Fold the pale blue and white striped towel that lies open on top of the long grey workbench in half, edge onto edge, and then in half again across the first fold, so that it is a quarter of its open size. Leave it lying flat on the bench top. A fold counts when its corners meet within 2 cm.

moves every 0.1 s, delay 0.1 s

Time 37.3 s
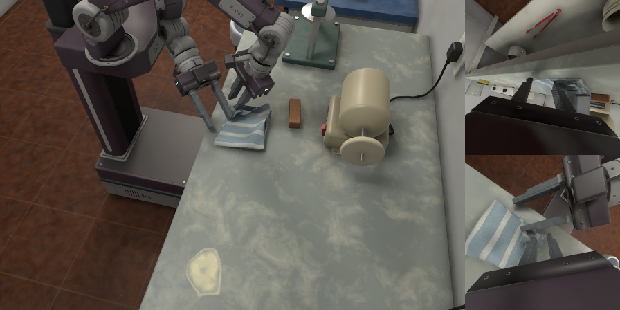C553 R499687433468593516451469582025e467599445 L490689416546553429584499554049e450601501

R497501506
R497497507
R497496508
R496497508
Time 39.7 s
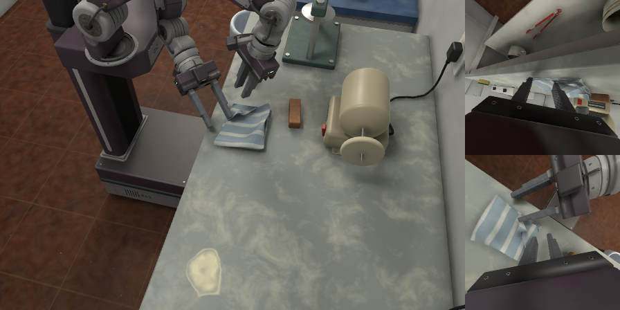C553 R504679436475596512450476583025e465594449 L490688416546553429584499554049e450601501

R500498492498503497500 L489489518
R501498489497504496500 L488486520
R502498487497505495500 L488484524502499501500
R503498486497505494500 L490483528504498503500
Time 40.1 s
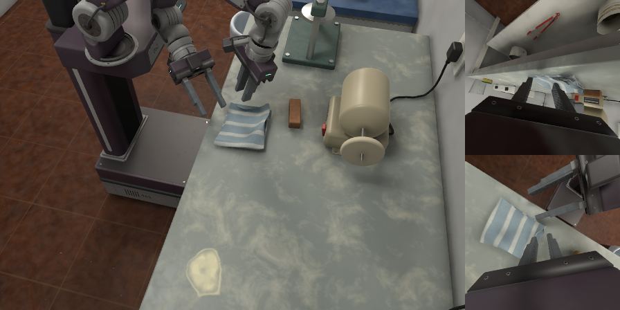C553 R505679432480597510453481586025e463593448 L485684424546553429584499554049e447595505

R502498487497505494500 L493483532509496506500
R502498488497505495500 L496484533512493508500
R502498490497504496500 L497487529512493509500
R502499492497503497500 L497490524511495508500
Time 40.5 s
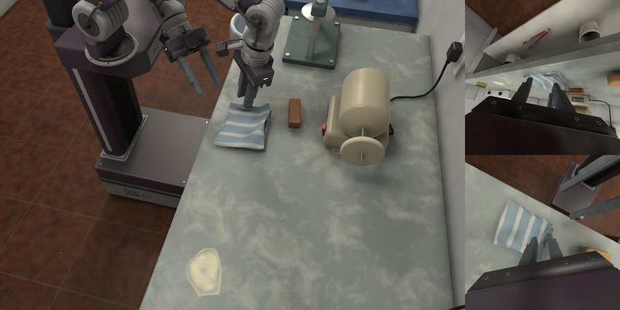C553 R506679427487599508458487590025e460591447 L483678435545563437581499558049e444584516

R501499493498502498500 L498491521510495508497
R501498493498503497500 L500489525510495508500
R502498493498503497500 L502486529510495508500
R502498492497503497500 L503484534508497508500
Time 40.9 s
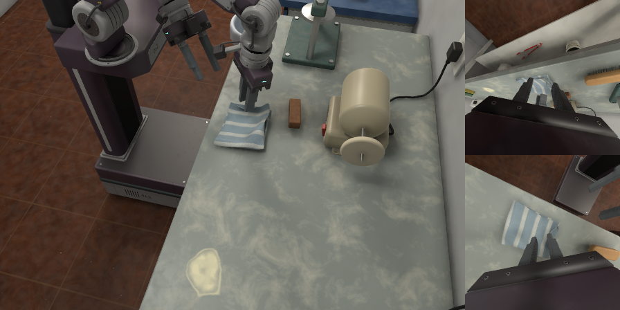C553 R507678422492600506462492592025e458590446 L483672447541578453576500565046e443579525

R502499491497503497500 L505481539505501505500
R501498492497503496500 L509479542503506502504
R501498493498503497500 L511479541502510501500
R501498493498502497500 L511481537502512501507
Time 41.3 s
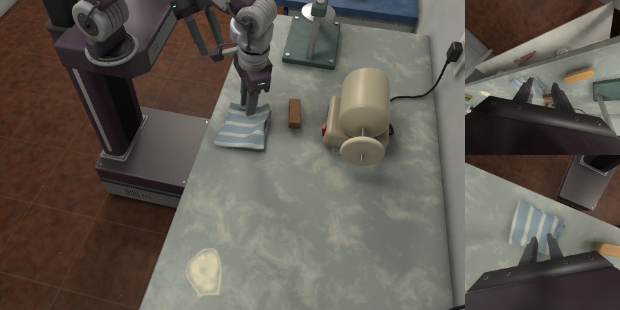C553 R508678419497600502466497594025e457589445 L485664463534583456579500562050e443573540

R501499495498502498500 L511483533501514501500
R501499496 L512484529501515500503
R501499497499501499500 L513484528500516500500
R500499498499501499500 L514485526500517500500
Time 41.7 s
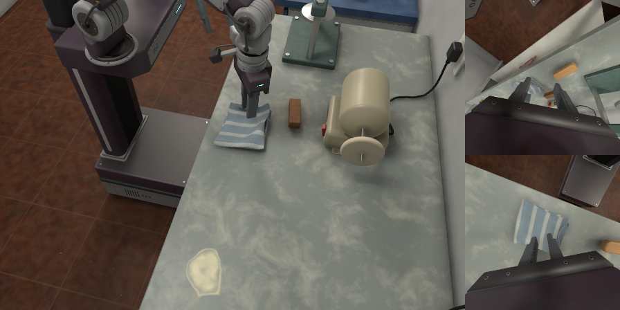C553 R508678416499600500468500595025e456588445 L490658476524584451590500544056e440570553

L510489517500512499500
L504495506500505499500
R499499500
hold
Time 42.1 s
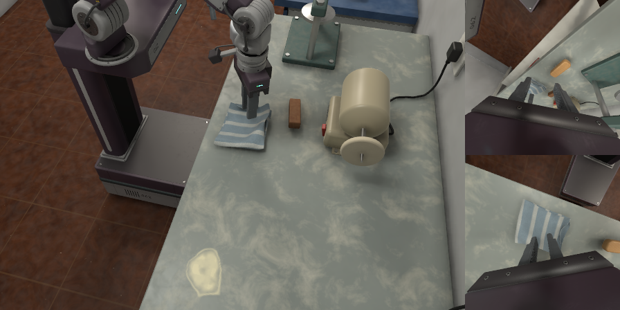C553 R508678416500600500469500595025e456588445 L493654482517584448595500531056e439570556

R500499501500501500506 L500499501
R505499503500507500500
R510500505500514500511
R513501506500518500500
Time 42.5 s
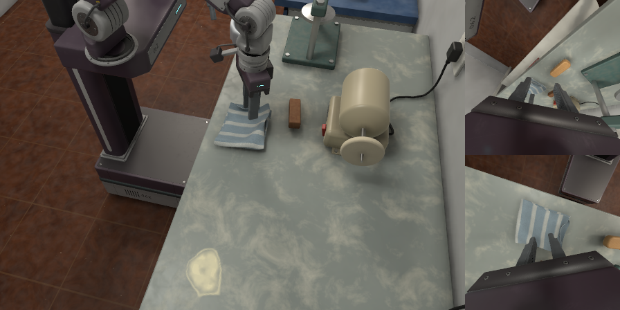C553 R510678416500600500475500597036e456589445 L493654482517584448595500531056e439570556

R513503506500519499505
R513505507500520499500
R513507507500519499500
R512512506500518500500
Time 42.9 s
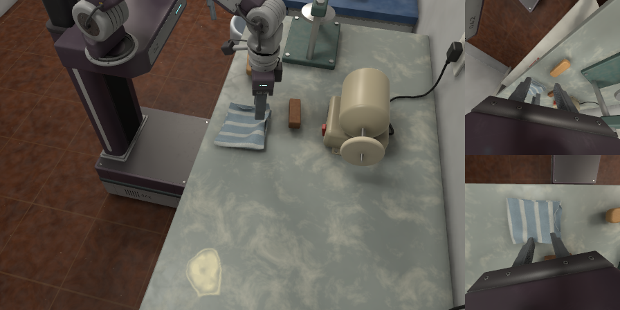C553 R516680419500600500504500600041e460592445 L493654482517584448595500531056e439570556

R510518506500516500500
R506521504500510499500
R503520502500505499500
R500516501
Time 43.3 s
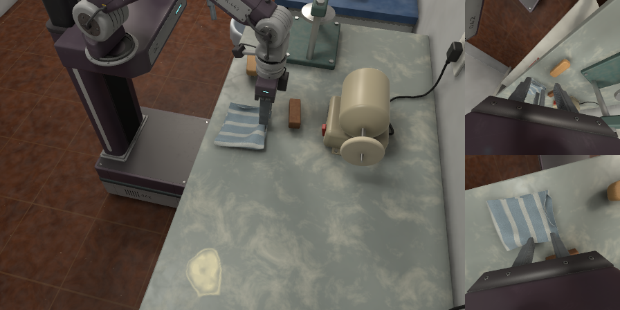C553 R519687421500600500522500597041e465596445 L493654482517584448595500531056e439570556

R499511501
R499506501
R499501501
R498494500
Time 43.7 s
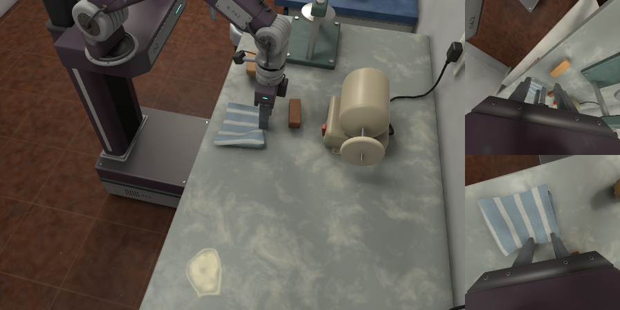C553 R520692421500600500524500597040e466598445 L493654482517584448595500531056e439570556

R497485500
R493482497
R487484494
R479490492
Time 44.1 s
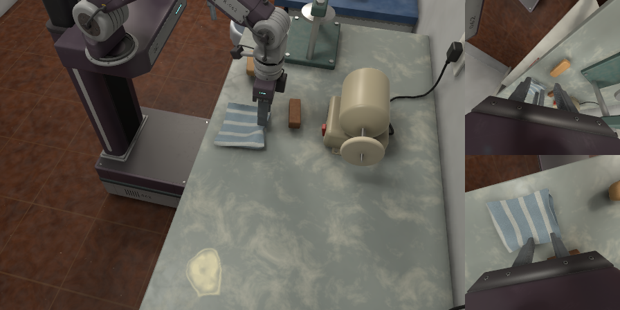C553 R518687420500600500524500597041e464596445 L493654482517584448595500531056e439570556

R474495492
R474503494
R477509498
R485511502
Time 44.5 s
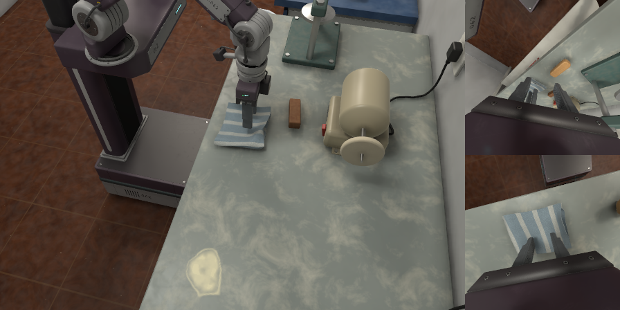C553 R508687417501600500524500597041e458590444 L493654482517584448595500531056e439570556

R493510506
R498507511
R501503514
R503501514
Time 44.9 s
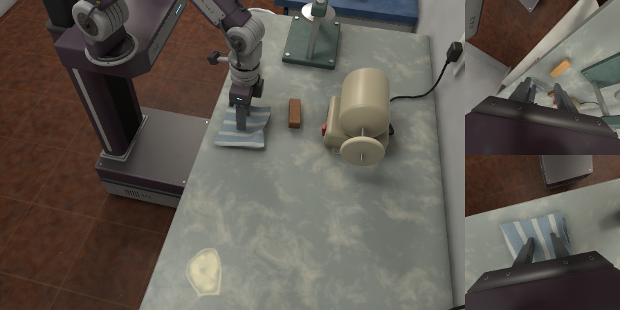C553 R505691419500600500524500597041e457589445 L493654482517584448595500531056e439570556

R502500513
R501502509
R500504504
R500504501
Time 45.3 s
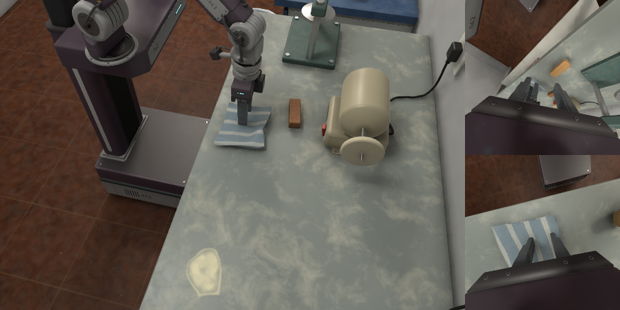C553 R506691424500600500524500597041e457589447 L493654482517584448595500531056e439570556

R500501501500500500503
R499494501500500500503
R498485500500500500503
R491482497
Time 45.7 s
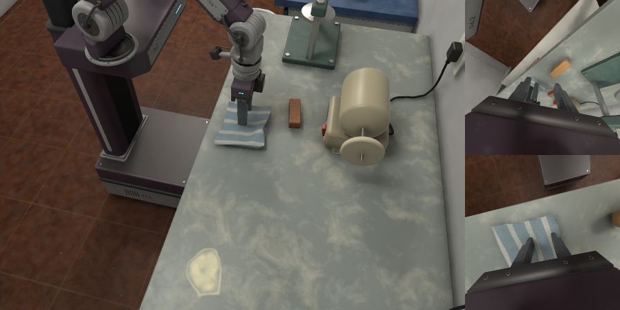C553 R506690424500600500524500597043e457588447 L493654482517584448595500531056e439570556

R484484496
R479493497
R479502499
R485509503
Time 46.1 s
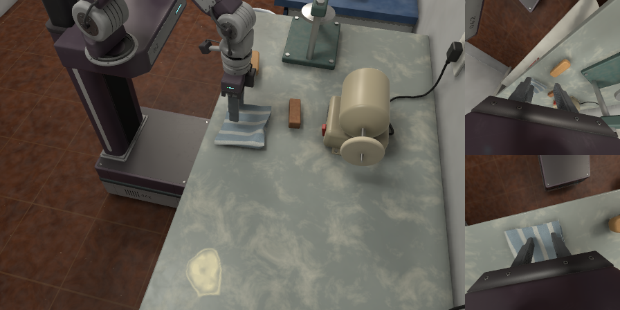C553 R499686422501600500524500597043e452584448 L493654482517584448595500531056e439570556

R492512507
R497510511
R499507512
R499506509
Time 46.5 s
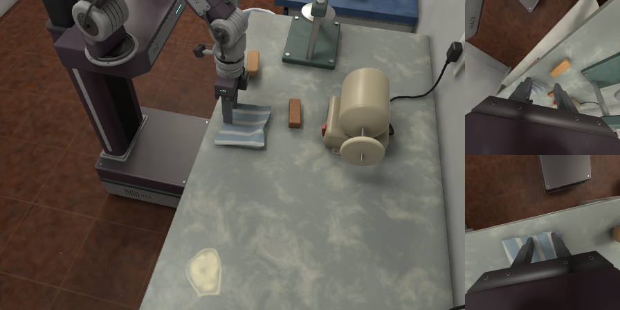C553 R496690425500600500524500597043e451583448 L493654482517584448595500531056e439570556

R499506505
R499504502500500500497
R499501501
R500494501
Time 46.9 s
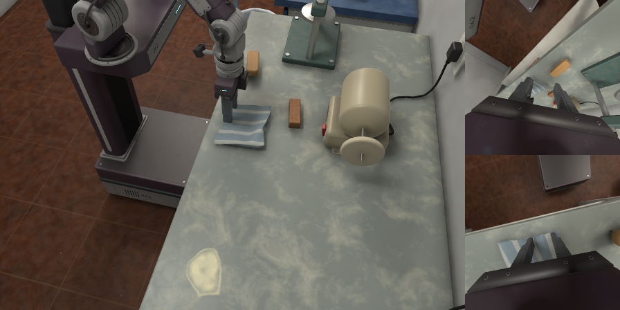C553 R496692427501600499524500597043e452583449 L493654482517584448595500531056e439570556

R501486500
R504478499
R507475497
R512476495
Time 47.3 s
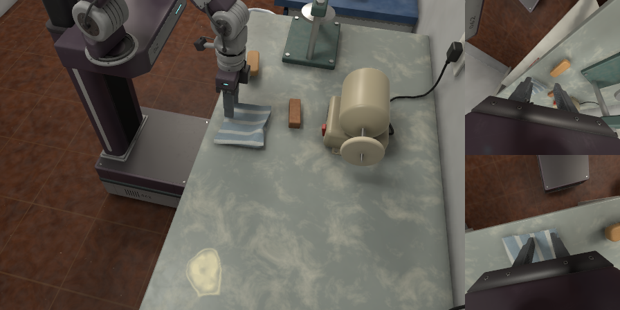C553 R497685427500600500524500597040e450582450 L493654482517584448595500531056e439570556

R515479493500500500503
R510487495
hold
R500499500
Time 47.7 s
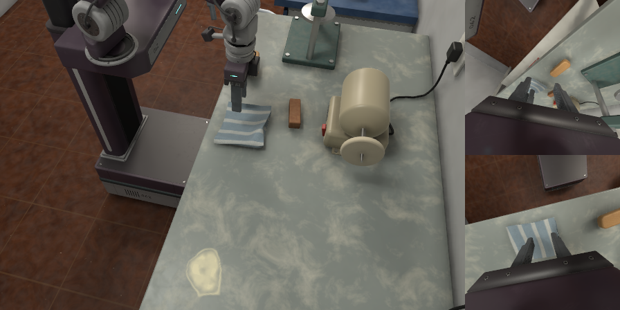C553 R502678424500600500524500597043e450583450 L493654482517584448595500531056e439570556

hold
hold
hold
hold
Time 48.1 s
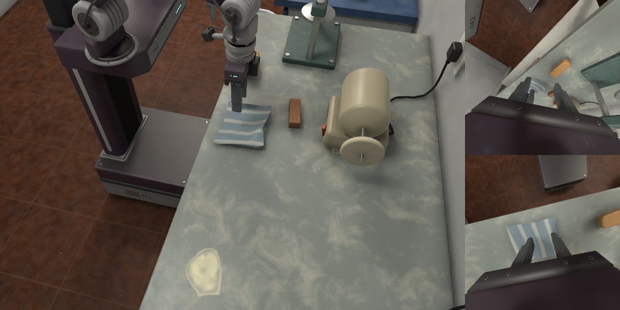C553 R502678424500600500524500597043e451583450 L493654482517584448595500531056e439570556

hold
R500499500
hold
hold
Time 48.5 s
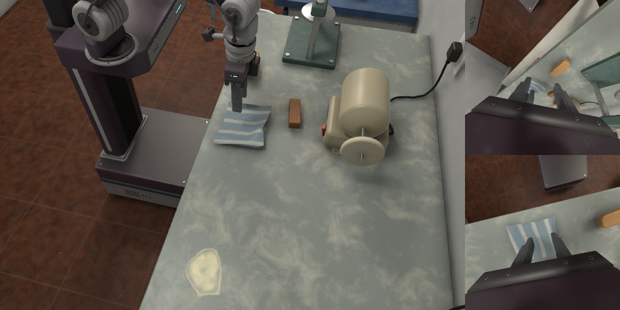C553 R502678424500600500524500597043e451583450 L493654482517584448595500531056e439570556

hold
R494491504500500500503
R488482506500500500507
R484477508
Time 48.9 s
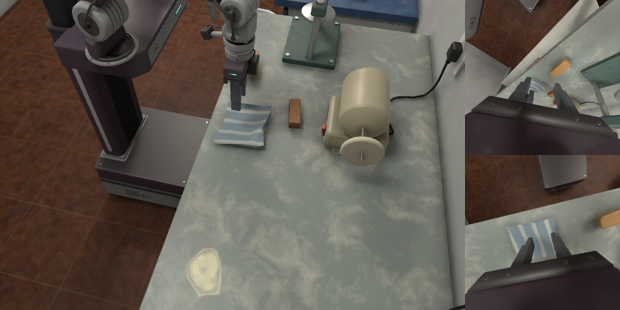C553 R501676425500600500524500597044e450582450 L493654482517584448595500531056e439570556

R483476508500500500505
R484475508
R484475508501500501505
R482475509
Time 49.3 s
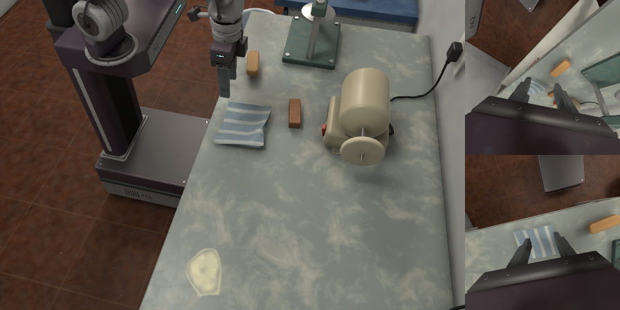C553 R494666428501600500524500597061e441577454 L493654482517584448595500531056e439570556

R483476508
R489484505
hold
hold
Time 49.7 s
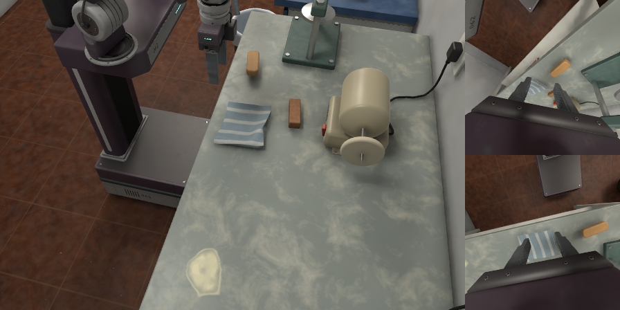C553 R489658430500600500524500597061e434573458 L493654482517584448595500531056e439570556

hold
hold
hold
hold
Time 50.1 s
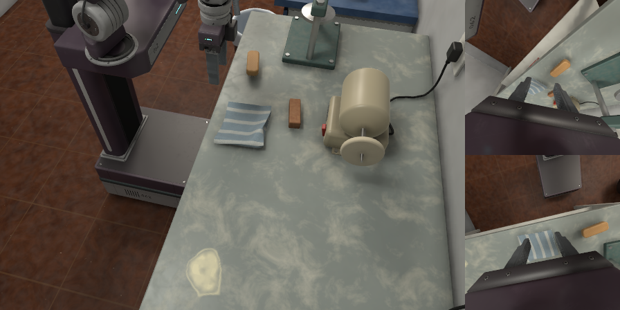C553 R489658430500600500524500597061e434573457 L493654482517584448595500531056e439570556

hold
R500499501
hold
hold
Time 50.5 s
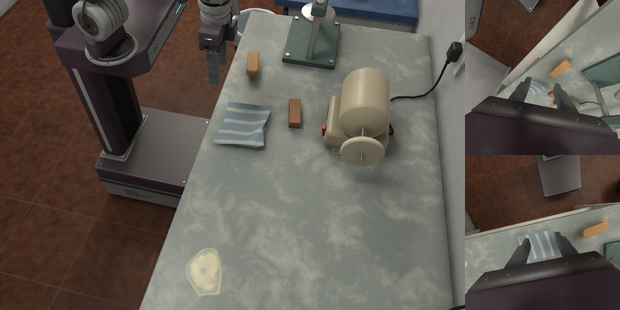C553 R489658430500600500524500597061e434573458 L493654482517584448595500531056e439570556

hold
hold
hold
hold
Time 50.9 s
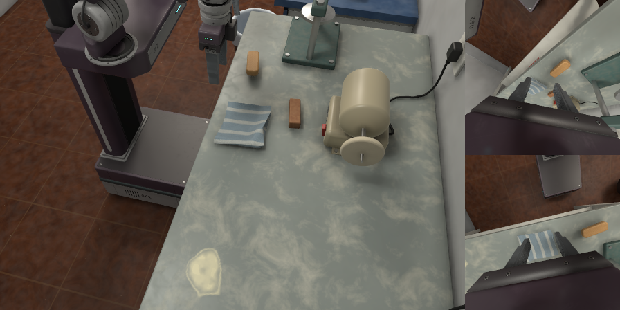C553 R489658430500600500524500597061e434573458 L493654482517584448595500531056e439570556

hold
hold
hold
hold
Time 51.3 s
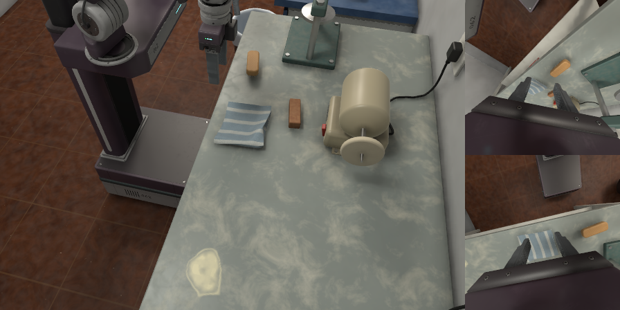C553 R489658430500600500524500597061e434573458 L493654482517584448595500531056e439570556

done
